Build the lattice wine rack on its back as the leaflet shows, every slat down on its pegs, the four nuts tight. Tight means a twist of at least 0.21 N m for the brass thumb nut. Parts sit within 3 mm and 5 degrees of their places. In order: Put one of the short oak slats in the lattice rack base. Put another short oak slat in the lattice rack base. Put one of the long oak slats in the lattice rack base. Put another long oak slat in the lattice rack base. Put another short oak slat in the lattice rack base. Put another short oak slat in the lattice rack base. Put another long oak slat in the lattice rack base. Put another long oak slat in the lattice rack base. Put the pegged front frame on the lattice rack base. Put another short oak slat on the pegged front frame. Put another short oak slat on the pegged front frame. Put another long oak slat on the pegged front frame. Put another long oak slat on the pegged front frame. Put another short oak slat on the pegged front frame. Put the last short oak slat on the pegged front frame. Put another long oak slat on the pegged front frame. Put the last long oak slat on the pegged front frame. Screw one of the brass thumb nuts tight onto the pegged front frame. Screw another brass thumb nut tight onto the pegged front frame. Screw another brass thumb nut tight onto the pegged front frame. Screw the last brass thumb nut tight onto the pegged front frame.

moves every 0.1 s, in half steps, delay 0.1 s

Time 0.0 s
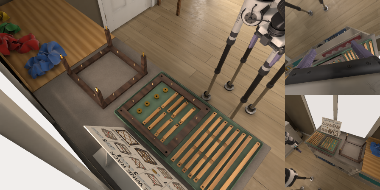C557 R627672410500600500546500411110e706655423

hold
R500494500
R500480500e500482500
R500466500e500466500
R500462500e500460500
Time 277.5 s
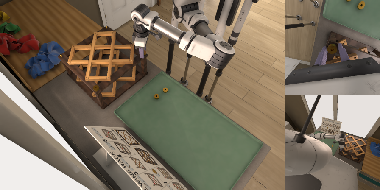C557 R498695438500600500491500400035e576652396

R500498500500382500500
R501500499500382500500
R500500500500382500500e518438521
R501498501500380500500
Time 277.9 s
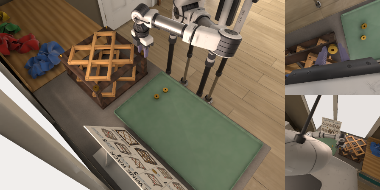C557 R498695438501600500571499430035e579640399

R500498500500380500500e507476510
R500500500501382501500e503504500
R499500499501382501500e504500501
R500500500500380500500e500500500
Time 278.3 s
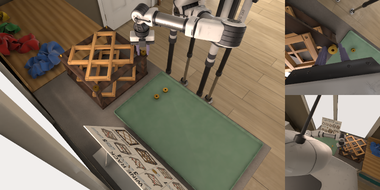C557 R498694438500600500599500512035e581633402

R500500500500380500500e499504499
R500500500500382500500e499504499
R500500500500382500500e501504499
R501500501500382500500e501494504
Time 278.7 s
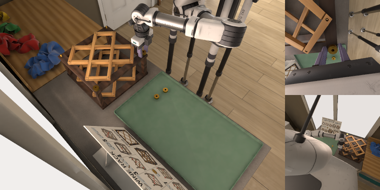C557 R498694438500600500552500585035e581633402

R501500501500382500500e501498501
R500500500500380500500e499492504
R499498499500380500500e499496501
R500498500500382500500e497508497
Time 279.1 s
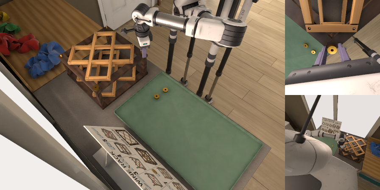C557 R498694439500600500466500594035e581632403

R499500501500382500500e499508496
R500502500500380500500e499504499
R500500500500380500500e499502499
R500500500500382500500e500492503
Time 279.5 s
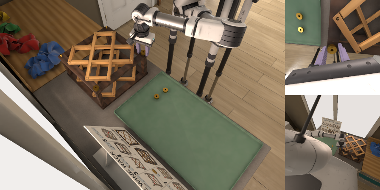C557 R498694438500600500405500532035e581633402

R500500500500390500465
R500500500500430500500
hold
hold
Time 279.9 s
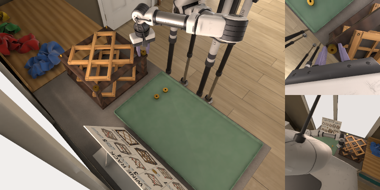C557 R498694438500600500409499459035e581628404

R499500499500500500500
hold
R499500499500508500500
R499500499500550500500e496534484
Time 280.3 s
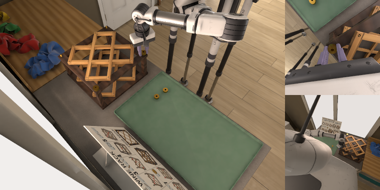C557 R498694438500600500409500458025e581628404

R499500499500596500500
R499500499500616500500
R499500501500620500500
R499502501500620500500
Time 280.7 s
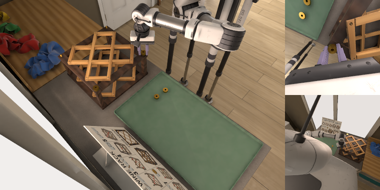C557 R498694438500600500401500515025e580637400

R497502500500620500500e483562480
R497502500500620500500
R497502500500620500500e493522493
R499502501500620500500e497508497
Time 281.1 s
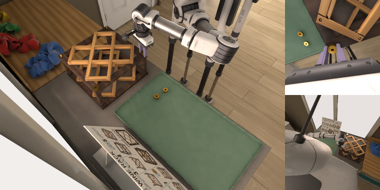C557 R498694438500600500450500586025e577649397

R499502501500620500500e500498500
R499502501500622500500e501494501
R499502501500622500500e500498500
R497502503500620500500e499502499
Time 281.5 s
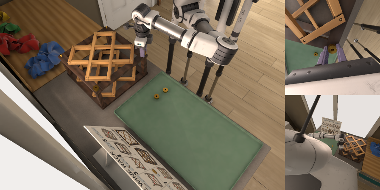C557 R498694438500600500536500593025e577649397

R497502503500620500500e499500499
R497502503500620500500e500504497
R497502503500620500500e497506497
R497502503500622500500e500494500
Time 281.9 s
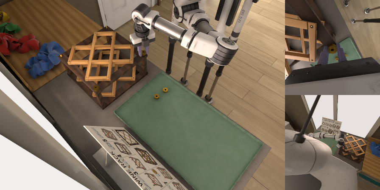C557 R498694438500600500595500530025e577650396

R497502503500622500500e499500499
R500502503500620500500e500502500
R500502503500620500500e497504500
R500502503500620500500e503498500
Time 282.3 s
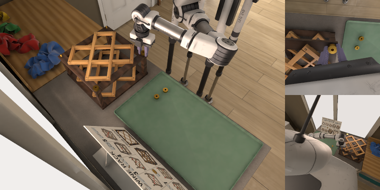C557 R498694438500600500583500444025e577650396

R500502503500620500500e496506499
R500502503500620500500
R500502503500614500514
R500502503500572500510
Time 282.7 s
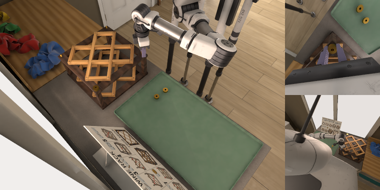C557 R498695438500600500508500400025e576653396

R500502503500526500500
hold
hold
hold
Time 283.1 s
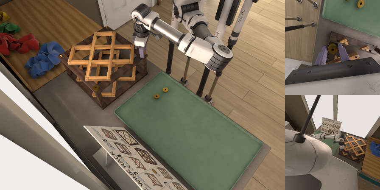C557 R498695439500600500476500403035e574657395

R500500500500450500500
R500498500500400500500e515450510
R500498500500382500500
R500500500500382500500
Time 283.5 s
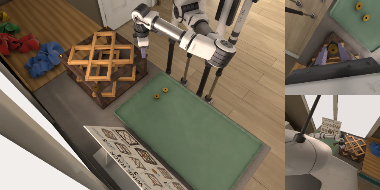C557 R498695438500600500524500403035e576652396

R501500499500382500500
R501498499500382500500
R500498500500380500500e513440521
R500498500501380501500
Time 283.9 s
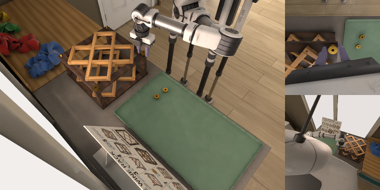C557 R498695438500600499591499458035e579640399

R500500500501382501500e507474513
R500500500500382500500e501490504
R500500500500382500500e503498500
R500500500500380500500e501502499
